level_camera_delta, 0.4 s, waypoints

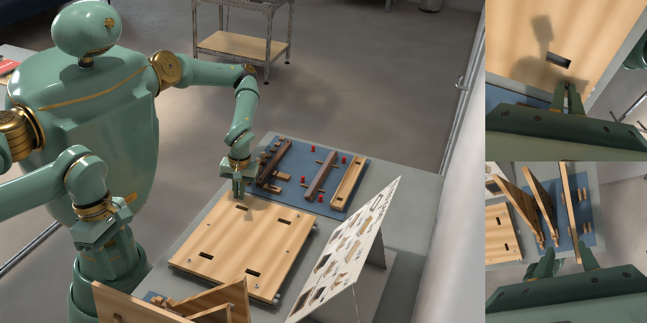R -224 723 697, 23 97 -12, -40 -2 -92, 45. L 12 988 1258, 1 100 1, -96 1 28, 8. Base. Camera 1037, 1 56 83, 100 -2 0

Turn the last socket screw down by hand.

R500500500 L500500500499501499507 B500500500
